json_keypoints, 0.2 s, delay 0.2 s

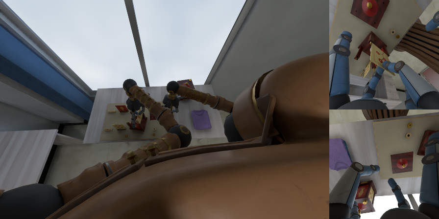R 469 -220 1010, 0 0 -100, 93 37 0, 42, tips 0 -31 179, 142 0 161, 0 31 179, -146 0 158. L 502 46 1039, -19 8 -98, -49 -87 2, 0, tips 0 7 179, 121 0 175, 0 -10 179, -121 0 175. Camera 94 -26 1846, 41 -15 -90, -35 -94 0
{"right": {"points": [469.1, -220.3, 1129.7, 440.3, -231.4, 1009.7, 497.8, -208.4, 1009.7], "thumb": [0.0, -30.7, 178.6], "index": [141.9, 0.1, 161.2], "middle": [-0.2, 30.8, 178.6], "ring": [-145.8, 0.1, 157.7]}, "left": {"points": [525.0, 36.2, 1156.5, 497.4, 37.2, 1039.3, 507.1, 54.6, 1038.9], "thumb": [0.0, 6.7, 178.7], "index": [121.0, 0.0, 175.4], "middle": [0.0, -9.8, 178.5], "ring": [-120.9, 0.0, 175.5]}}

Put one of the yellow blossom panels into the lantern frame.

{"right": {"points": [469.2, -220.2, 1129.7, 440.5, -231.3, 1009.7, 497.7, -208.4, 1009.7], "thumb": [0.0, -30.4, 178.5], "index": [145.5, 0.1, 157.6], "middle": [-0.2, 30.2, 178.5]}, "left": {"points": [524.8, 37.4, 1149.5, 497.3, 38.3, 1032.3, 507.0, 55.8, 1031.9], "thumb": [0.0, -7.2, 170.3], "index": [120.9, 0.0, 175.5], "middle": [0.0, 11.6, 164.0], "ring": [-120.8, 0.0, 175.5]}}
